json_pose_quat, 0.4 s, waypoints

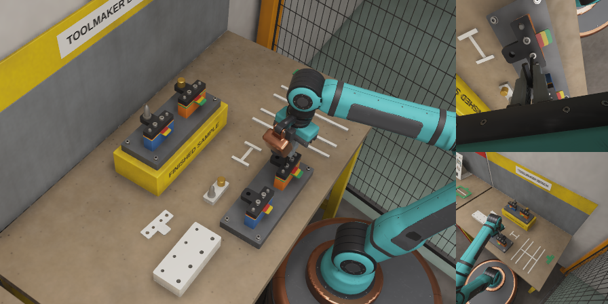R 332 40 163, 3 2 -100, -96 30 -2, 6. Camera 147 1043 1292, 22 -62 -76, -91 -41 7
{"arm": {"position": [0.332, 0.040, 0.163], "rotation": [0.018, -0.594, 0.805, -0.001], "gripper": 0.006}}

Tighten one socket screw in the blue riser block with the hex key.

{"arm": {"position": [0.332, 0.040, 0.161], "rotation": [0.018, -0.532, 0.846, -0.002], "gripper": 0.000}}
